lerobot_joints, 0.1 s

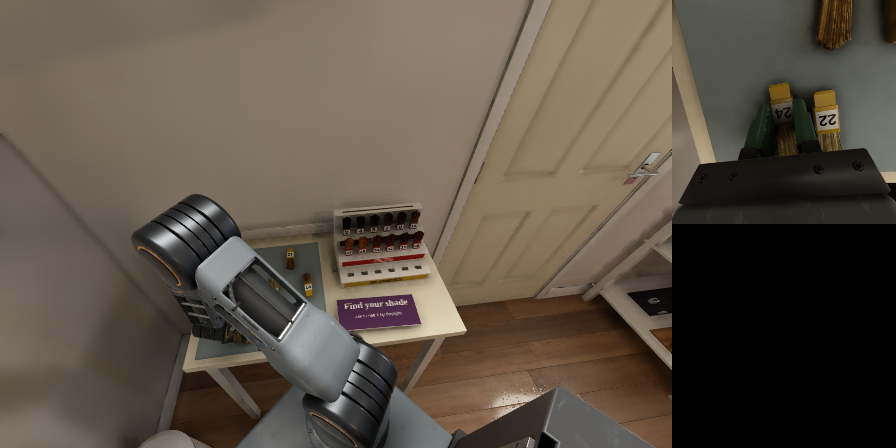R joints -13 44 126 68 -21 -21, 457 29 25, 37 -26 -89, -58 -81 -1, 23. Torso joints 592. Base. Head -48 44. Camera -5 106 784, 48 -53 -70, -74 -67 0
{"j1.pos": -13.2, "j2.pos": 43.5, "j3.pos": 126.2, "j4.pos": 68.2, "j5.pos": -21.0, "j6.pos": -21.1, "grip.pos": 24, "t1.pos": 592.1, "forward.pos": 0.0, "left.pos": 0.0, "turn_left.pos": 0.0, "pan.pos": -47.9, "tilt.pos": 44.3}

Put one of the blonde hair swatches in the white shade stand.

{"j1.pos": -12.9, "j2.pos": 40.5, "j3.pos": 127.2, "j4.pos": 73.3, "j5.pos": -20.3, "j6.pos": -26.4, "grip.pos": 15, "t1.pos": 592.1, "forward.pos": 0.1, "left.pos": 0.0, "turn_left.pos": 0.0, "pan.pos": -47.9, "tilt.pos": 44.3}
